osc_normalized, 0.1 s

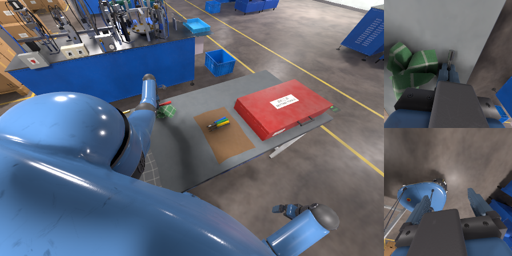R 342 -353 747, 0 0 -100, 0 -100 0, 94. L 545 637 813, -1 0 -100, 54 84 0, 7. Base. Head 32 55. Camera 91 38 1520, 49 30 -82, 53 -85 0

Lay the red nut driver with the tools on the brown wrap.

[0.000, 0.000, 0.000, 0.000, 0.000, 0.000, -1.00, 0.000, 0.000, 0.000, 0.000, 0.000, 0.000, 0.92, 0.000, 0.000, 0.000, 0.000, 0.000]
